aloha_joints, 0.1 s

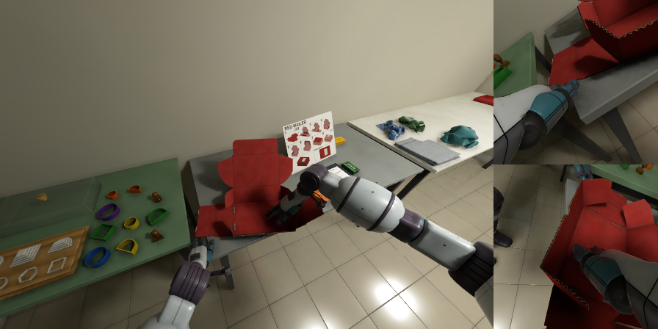R joints 52 49 -55 106 65 -79 -38, 561 -230 823, -4 -39 -92, 11 91 -39, 35, tips 72 128 92, 38 177 119, 6 190 126. L joints -10 13 -17 133 -17 -82 43, 366 165 755, -9 -4 -99, -92 -38 10, 35, tips 72 -128 92, 38 -177 120, 6 -189 126. Torso joints 532. Base. Head 0 42. Camera 156 0 1516, 74 0 -67, 0 -100 0
[-0.176, 0.222, -0.289, 2.320, -0.294, -1.440, 0.744, 0.29, 0.072, -0.128, 0.092, 0.038, -0.177, 0.120, 0.006, -0.189, 0.126, 0.915, 0.854, -0.969, 1.850, 1.143, -1.375, -0.655, 0.29, 0.072, 0.128, 0.092, 0.038, 0.177, 0.119, 0.006, 0.190, 0.126, 0.532, 0.000, 0.000, 0.000, -0.002, 0.735]

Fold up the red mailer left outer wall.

[-0.161, 0.222, -0.283, 2.316, -0.285, -1.447, 0.738, 0.30, 0.072, -0.128, 0.092, 0.038, -0.177, 0.120, 0.006, -0.190, 0.126, 0.932, 0.835, -0.994, 1.837, 1.109, -1.419, -0.635, 0.28, 0.072, 0.128, 0.092, 0.038, 0.177, 0.119, 0.006, 0.185, 0.131, 0.532, 0.000, 0.000, 0.000, -0.002, 0.735]
